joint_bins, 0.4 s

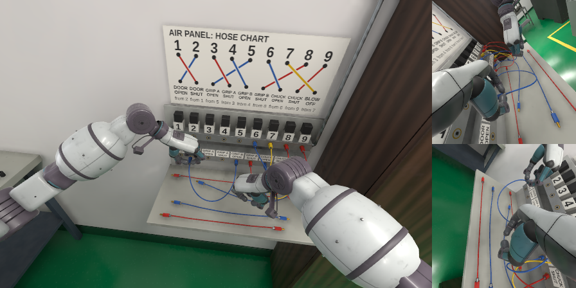R joints 85 37 -79 97 76 -58 -29, 717 -29 110, 22 -14 -96, 15 98 -11, 4, tips 24 41 133, 26 76 135, 8 54 93. L joints 50 43 -25 104 69 -73 -31, 719 227 170, 22 -2 -98, -49 86 -13, 0, tips 24 -44 133, 27 -72 135, 8 -56 78. Torso joints 537. Base. Camera 276 -102 708, 70 35 -63, 48 -88 4

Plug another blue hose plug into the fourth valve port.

115 145 132 147 81 137 201 9 128 128 128 128 128 128 128 128 128 138 124 126 127 127 121 134 0 128 128 128 128 128 128 128 128 128 128 128 128 128
